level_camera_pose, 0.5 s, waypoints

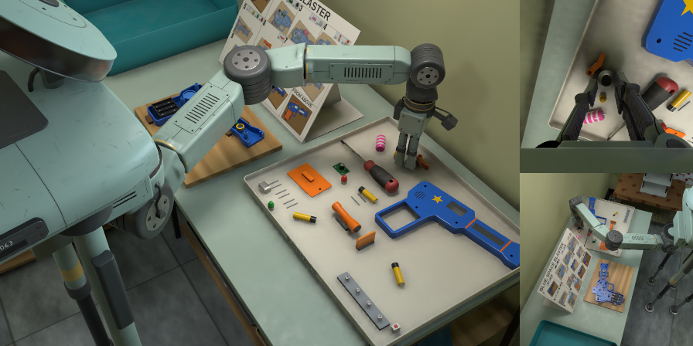R 317 969 1018, 0 100 0, -50 0 -86, 29. Base. Camera 1004, -2 71 71, 100 3 0
R579742505500600500450500414029 B500500500

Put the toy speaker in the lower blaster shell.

R579743505501600500450500413007
